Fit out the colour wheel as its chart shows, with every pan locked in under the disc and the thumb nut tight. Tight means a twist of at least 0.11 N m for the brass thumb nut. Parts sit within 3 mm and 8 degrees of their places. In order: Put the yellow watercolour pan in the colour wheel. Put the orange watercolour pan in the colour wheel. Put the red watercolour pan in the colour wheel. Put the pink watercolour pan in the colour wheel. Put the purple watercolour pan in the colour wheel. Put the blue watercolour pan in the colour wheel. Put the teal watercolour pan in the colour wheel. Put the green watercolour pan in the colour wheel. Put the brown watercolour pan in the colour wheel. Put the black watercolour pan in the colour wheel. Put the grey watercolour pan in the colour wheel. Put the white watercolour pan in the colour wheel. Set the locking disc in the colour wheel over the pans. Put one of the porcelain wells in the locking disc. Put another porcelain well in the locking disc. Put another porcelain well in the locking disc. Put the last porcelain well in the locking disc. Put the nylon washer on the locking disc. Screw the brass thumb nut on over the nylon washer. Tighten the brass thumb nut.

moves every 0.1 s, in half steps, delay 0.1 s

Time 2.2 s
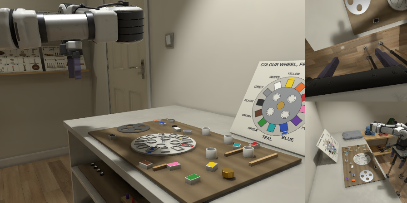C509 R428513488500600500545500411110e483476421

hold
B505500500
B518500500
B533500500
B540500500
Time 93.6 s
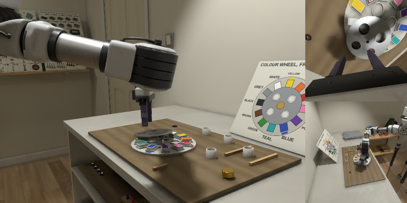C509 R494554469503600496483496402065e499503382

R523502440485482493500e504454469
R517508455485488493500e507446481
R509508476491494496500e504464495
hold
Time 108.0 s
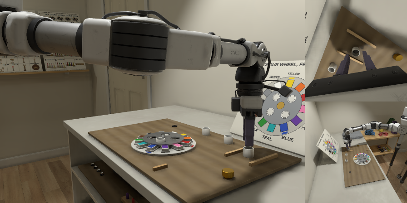C509 R563557416499600500474500403039e494494358

hold
hold
R498508499
R498518499
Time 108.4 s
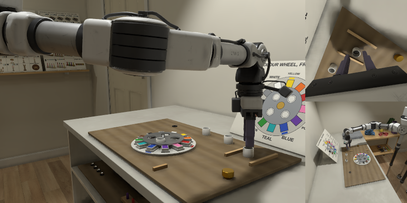C509 R563557416500600500474500403039e494494358

R500524500
R500520500
R500512500
hold
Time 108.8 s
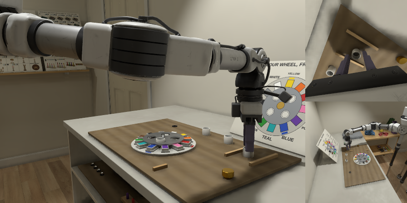C509 R563561416500600500474500403039e494496359

hold
R500500500500502500461
hold
R500500500500500500500
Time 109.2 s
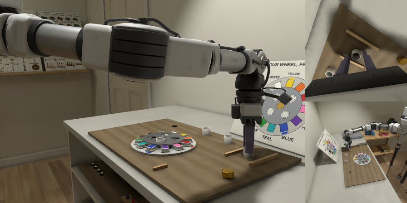C509 R563562416500600500473500404039e494497359

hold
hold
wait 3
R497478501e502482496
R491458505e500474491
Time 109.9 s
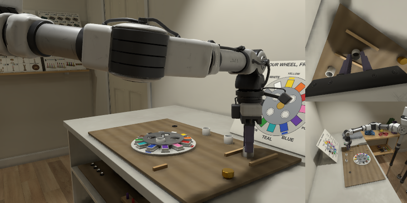C509 R563561416500600500474500404027e494497359

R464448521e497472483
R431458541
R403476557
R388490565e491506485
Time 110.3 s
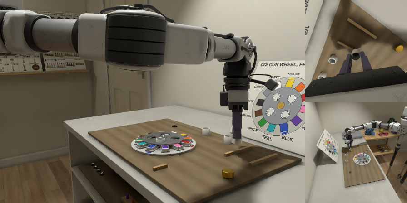C509 R554552421501600500474500404027e493492356

R382500569e493508490
R384500570e498510499
R385504568e503510508
R391504564
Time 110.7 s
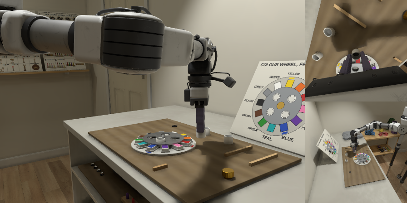C509 R531552435501600500474500404027e492493353

R416510549
R445516532
R475514515502502501500
R491506505
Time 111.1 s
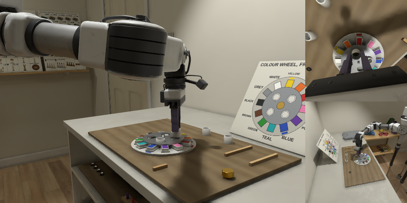C509 R516554444500600499474500404027e493496357

hold
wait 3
R500504500
R500506500
R500510500
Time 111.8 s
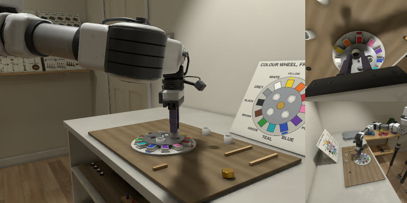C509 R516554444500600500473500404027e493497356

R500510500
R500512500
R500512500
R500512500
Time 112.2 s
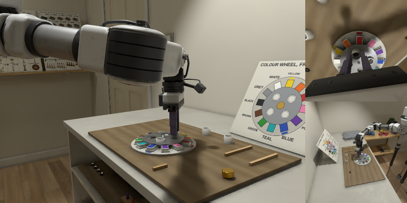C509 R516556444500600500473500404027e493498357

R500512500
R500512500
R500508500
hold
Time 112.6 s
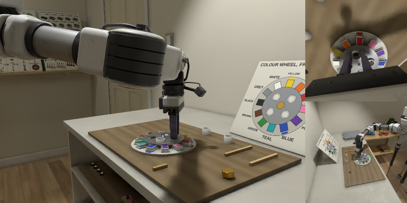C509 R516559444500600500473500404027e493499357

R500500500
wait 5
R500500500500500500514
R500500500500500500506
hold
hold
hold
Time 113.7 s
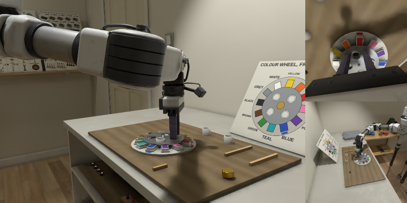C509 R516559444500600500473500404041e493499357

hold
hold
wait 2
R503484499
R511470501
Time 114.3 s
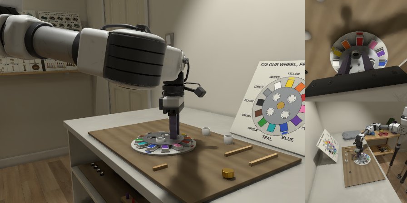C509 R516559444500600500473500404033e493499357

R546470501
R582482503500500500506
R617494504e521484541
R632498506e524484553
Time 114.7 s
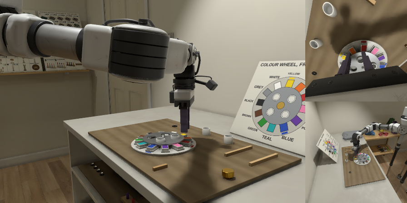C509 R527554444500600500473500404033e494497359

R639500505e527482565
R630504505e524488568
R598514503e519496559
R561522502
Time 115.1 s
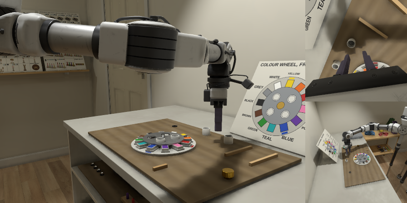C509 R553554445499600500473500404039e499494371

R527518499499500497500
hold
hold
hold
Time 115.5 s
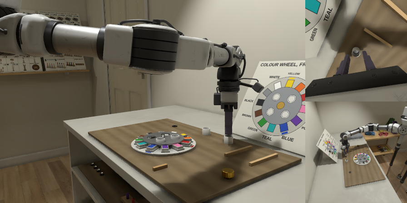C509 R558557445500600500473500404039e500495376

R500510500
R503518499
R503524499
R501520498
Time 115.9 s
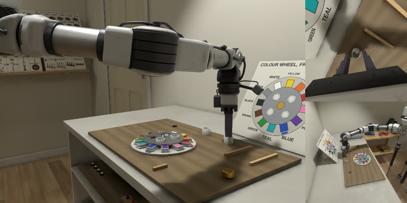C509 R558559445500600500473500404039e500496376

R500512500
R500504500
hold
R500500500500500500461
hold
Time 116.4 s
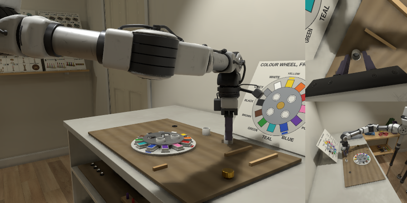C509 R558562445500600500473500404039e500497377

hold
hold
hold
hold
hold
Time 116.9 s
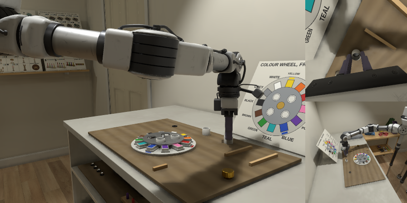C509 R558562445500600500473500404027e500497377

hold
R498480499
R490462502
R464450507
R432456515e496480470
R402472521e493488464
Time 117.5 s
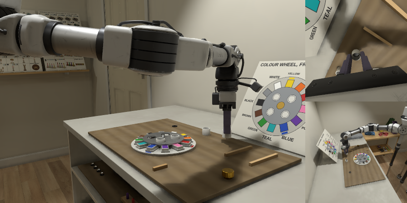C509 R556556445500600500473500404027e500495375

R383490525e490500465
R375500528e489512471
R374502525e491514481
R377502527e494512489
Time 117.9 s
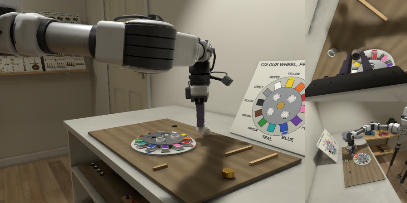C509 R534552450501600500473500404027e498494367

R385504524501502503500
R412510519
R444516512
R473514505
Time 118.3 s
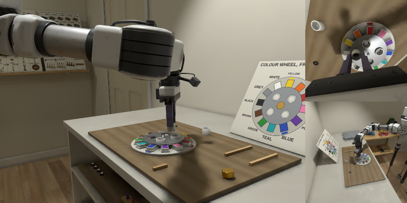C509 R512553455501600500472500404027e497497366

hold
hold
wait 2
R500504500
R500506500
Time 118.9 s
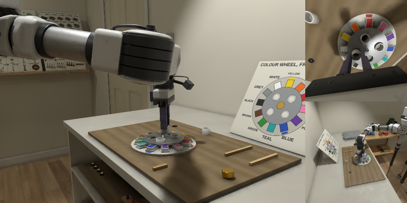C509 R509554455500600500472500404027e497498366

R500510500
R502512501
R500512500
R500512500
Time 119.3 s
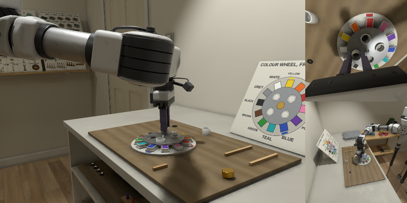C509 R509556455500600500472500404027e496499366

R500512500
R500512500
R500512500
R500508500
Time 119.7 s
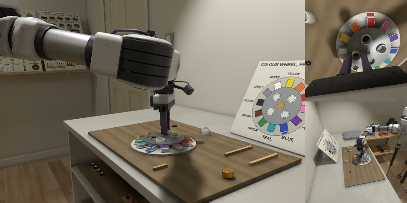C509 R509559455500600500472500404027e496501366

hold
hold
R500500500500500500515
R500500500500500500506
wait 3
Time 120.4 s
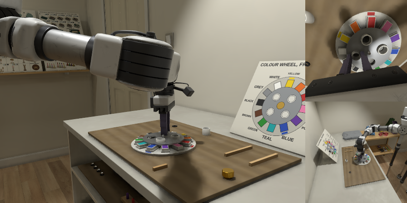C509 R509560455500600500472500404027e496501366

hold
hold
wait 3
R500480500e504484502
R504464502e505476503
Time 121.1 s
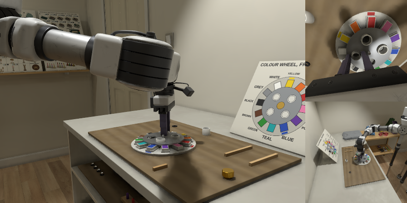C509 R509560455500600500472500404033e496501366

R526466510e509476513
R556484522500500500506
R592496538
R618498550e521486574
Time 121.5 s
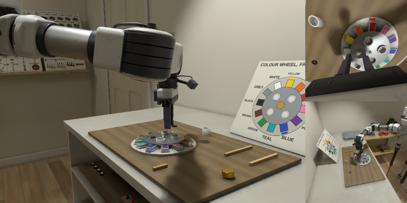C509 R514554457500600500472500404033e498497369

R631500554e521480587
R629504551
R597514538
R560522523
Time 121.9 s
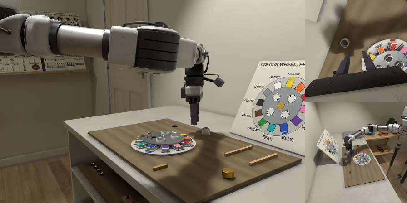C509 R538554467499600500472500404039e502495385

R526518510
R509508504
hold
R500500500
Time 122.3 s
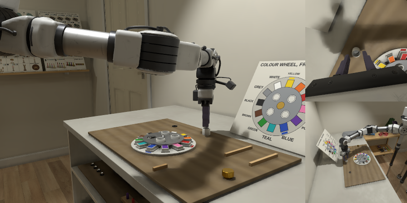C509 R546557470500600500472500404039e502496392

hold
R501504498
R501514498
R500520500
R500522500
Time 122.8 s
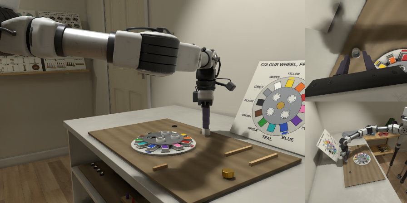C509 R546559470500600500472500404039e502496392

R500516500
hold
hold
R500500500500502500461
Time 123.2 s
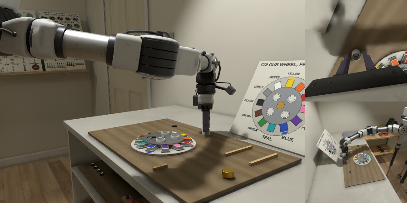C509 R546562470500600500472500404039e502498392

hold
hold
hold
hold
hold
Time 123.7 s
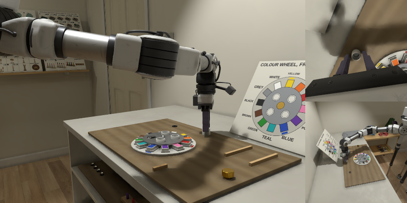C509 R546562470500600500471500404039e502498392

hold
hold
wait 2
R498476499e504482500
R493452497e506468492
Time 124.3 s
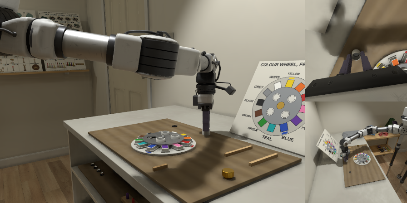C509 R546561470500600500471500404027e502498392

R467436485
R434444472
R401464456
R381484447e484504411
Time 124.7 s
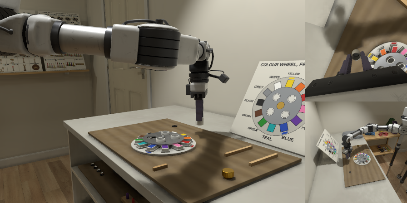C509 R538550467501600501471501404027e502493385

R371498440e479510413
R368502441e475514420
R372506443e474516428
R381510447e474516437
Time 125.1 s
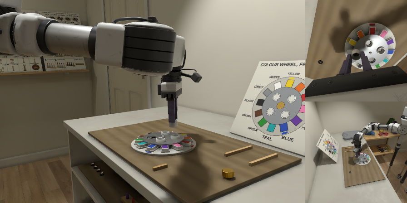C509 R512549455501600501471501404027e498495368

R416520463499502502500
R452530480
R481524493
hold
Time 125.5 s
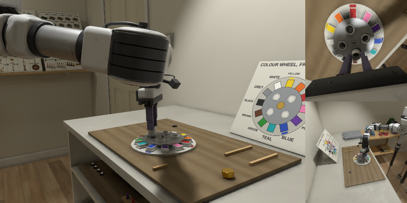C509 R498554449500600500470500405027e494498359

hold
hold
R501502498
R501506498
R501508498
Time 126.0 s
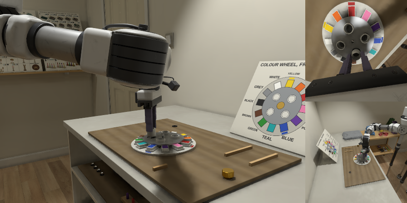C509 R497554448500600500470500405027e493499359

R500510500
R500512500
R500512500
R500512500
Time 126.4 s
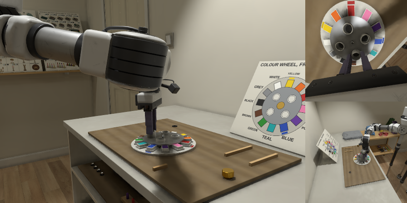C509 R498556448500600500470500405027e493500358

R500512500
R500512500
R500512500
R499508502
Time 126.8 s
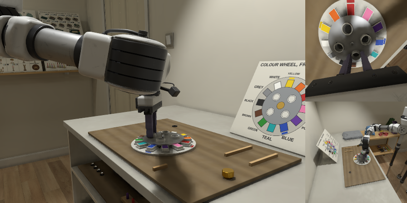C509 R498559448500600500470500405027e493501358

hold
R500500500
R500500500
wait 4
R500500500500500500515
R500500500500500500506
hold
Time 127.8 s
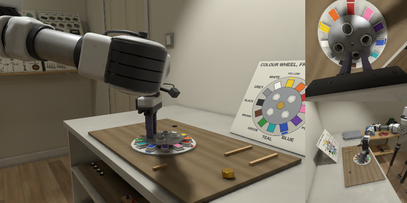C509 R498559448500600500470500405027e493502358

hold
hold
hold
hold
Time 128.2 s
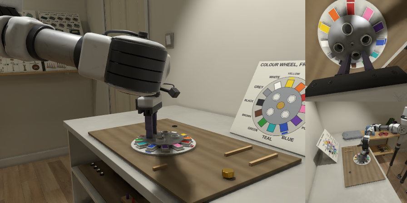C509 R498559448500600500470500405033e493502358

hold
R499486502
R501474507
R513478530
R525490556
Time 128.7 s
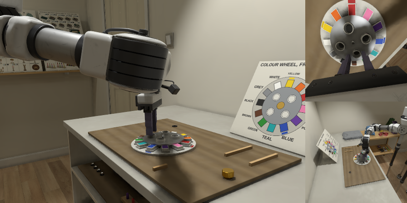C509 R498556449500600500470500405033e493501359

R537500586
R544500604e533492606
R548500615e528488615
R552498617e521486620
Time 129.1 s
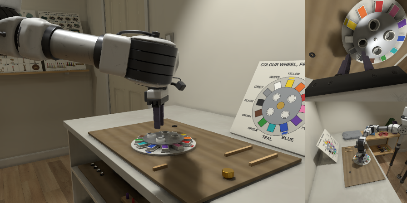C509 R505556467500600500470500404033e499500374

R552500617e513490620
R552502617e504488619
R549504613e496490617
R545508602e490490608
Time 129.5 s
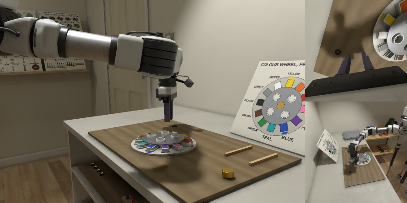C509 R515556490499600500470499405033e501498398

R533520572
R520526542501502498500
R510520516
hold
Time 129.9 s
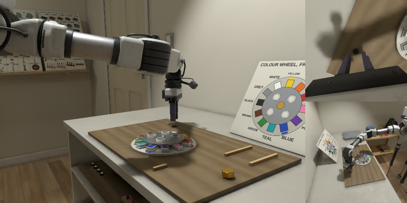C509 R521560503500600499470499405033e499497415

R502502501
hold
R500500500
R501506498
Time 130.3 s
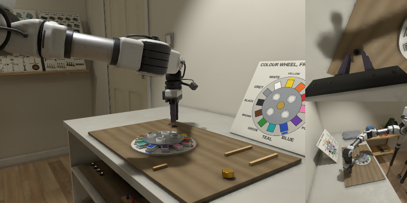C509 R521560503500600500469500405033e499498416

R499518497
R499528497
R501528498
R501520498
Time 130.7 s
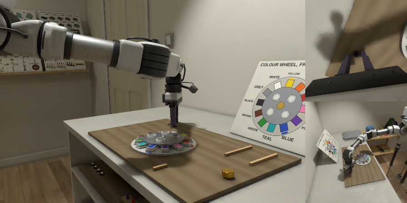C509 R521564503500600500469500405033e499500416

hold
hold
R500500500
R500500500500502500467
hold
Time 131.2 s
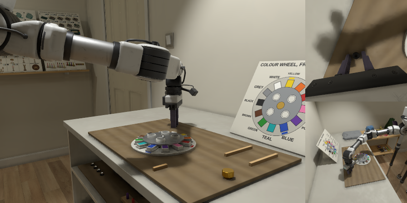C509 R521566503500600500469500405033e498501416

R500500500500500500500
hold
hold
hold
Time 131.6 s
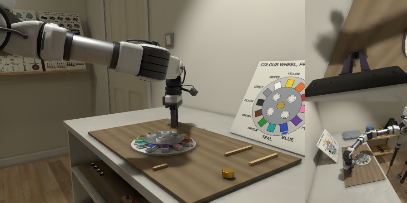C509 R521566503500600500469500405020e498501416

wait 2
R499476497
R498452490500504500500e509474486
R490436460500516500500e516470452
R481444423500528500500e517482415
R473464386500540500500e512502378
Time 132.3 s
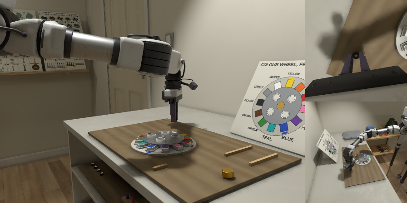C509 R520558500500600500465500406020e500497412

R467486370499548502500e502514367
R463500362499552502500e490522359
R464502360499552502500e479522360
R464502360499550502500e467520361
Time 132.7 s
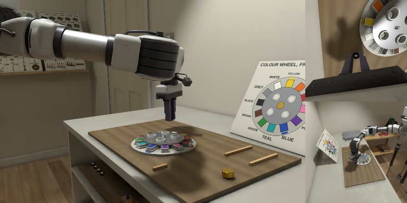C509 R514554476501600500439501421020e501499387

R465504367499548502500e459522375
R473510397499538502500e461518403
R483516433499526502500
R491514467
